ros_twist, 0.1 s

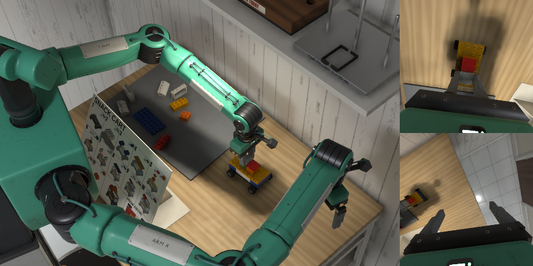R 655 -413 320, 0 0 -100, 0 -100 0, 110. L 632 -42 94, 0 0 -100, -94 -33 0, 31. Base. Camera 116 -1002 1580, 22 59 -78, 90 -42 -6

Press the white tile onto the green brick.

right_twist: {linear: {x: 0.000, y: 0.000, z: 0.000}, angular: {x: 0.00, y: 0.00, z: 0.00}}
right_gripper: {position: 0.110}
left_twist: {linear: {x: 0.000, y: 0.003, z: 0.021}, angular: {x: 0.00, y: 0.00, z: 0.00}}
left_gripper: {position: 0.000}
cmd_vel: {linear: {x: 0.000, y: 0.000}, angular: {z: 0.00}}
